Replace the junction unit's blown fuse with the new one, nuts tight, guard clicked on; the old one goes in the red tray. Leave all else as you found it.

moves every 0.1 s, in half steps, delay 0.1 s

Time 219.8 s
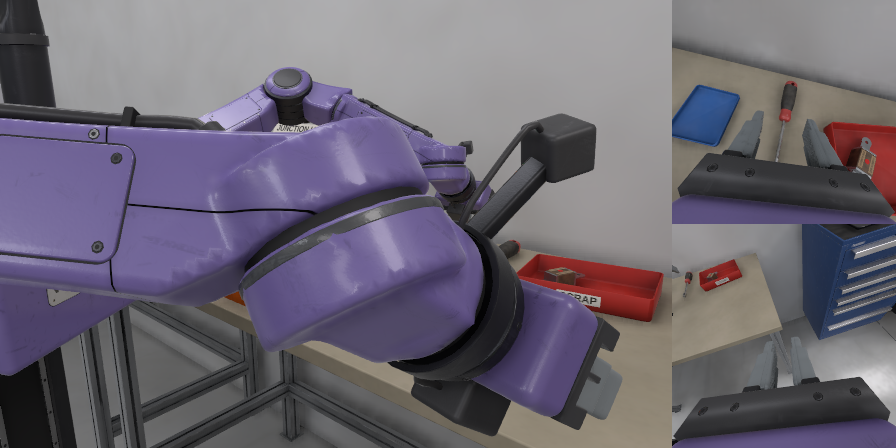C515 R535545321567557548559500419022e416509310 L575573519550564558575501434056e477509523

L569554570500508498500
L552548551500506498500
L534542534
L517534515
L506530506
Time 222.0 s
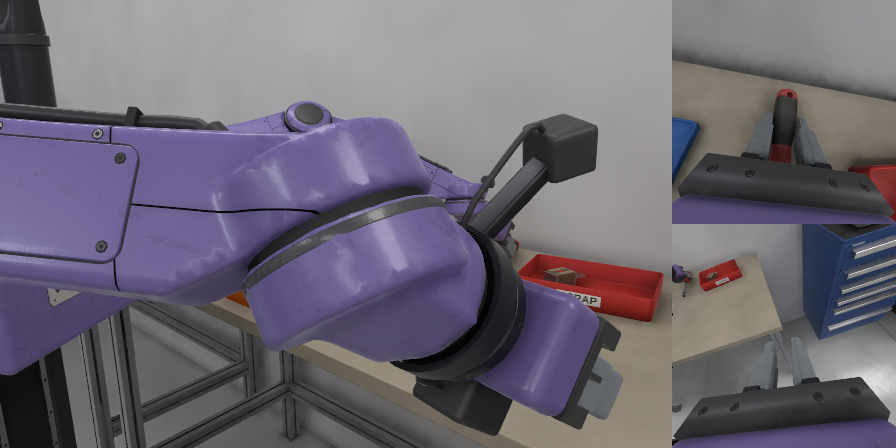C515 R535545321566557548559500419022e416509310 L587588532553564555572500430032e482520521

L491410490500508500500
L481404475500520500500
L466406458500534500500
L449418439500550500500
L434430423500564502500
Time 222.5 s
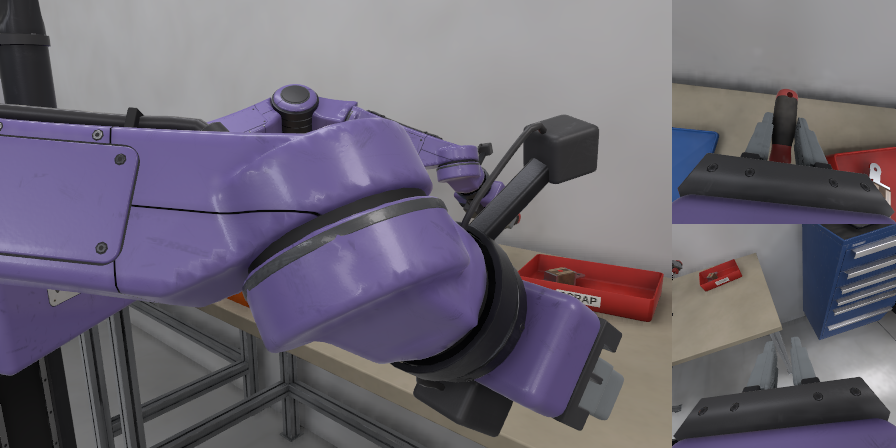C515 R535545321566557548559500419022e416509310 L583569527561564547561500421032e472511531

L421444406500576502500
L413452393498582502500
L408462383498588500500e415588588
L402468379498592500500e426620574
L398476379500594500500e441628557
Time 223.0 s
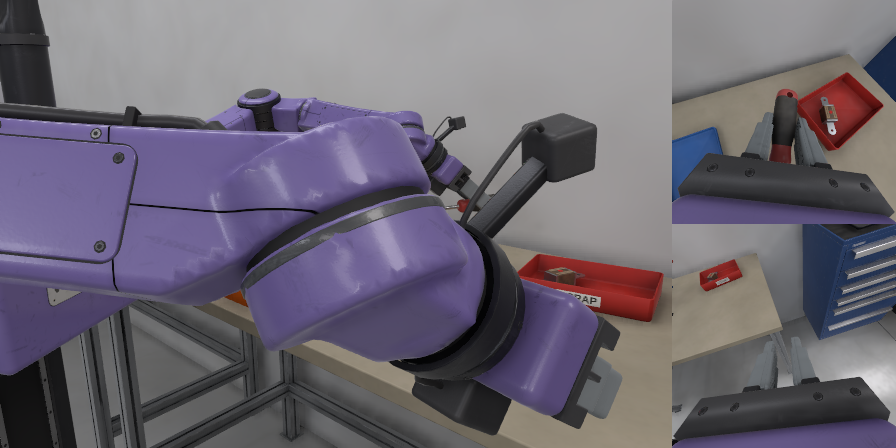C515 R535545321566557548559500419022e416509310 L565558506576565506508500400032e453523551

L394480382500596500500
L392488384500594500500
L388492384498596500500
L386498384498594502500
L384504386500596502500
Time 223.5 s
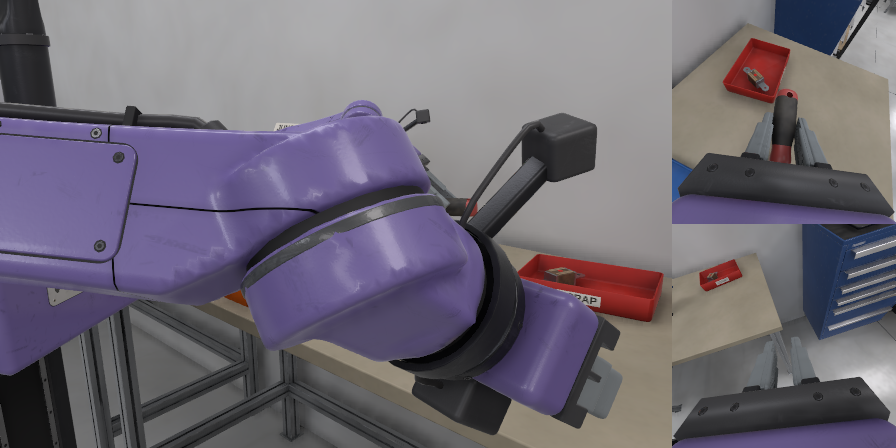C515 R535545321566557548559500419022e416509310 L542554480562564455441501419032e445540556

L384508388500596502500
L381512390500594500500
L389514400498586502500
L400516415498576502500
L425514438498558502500
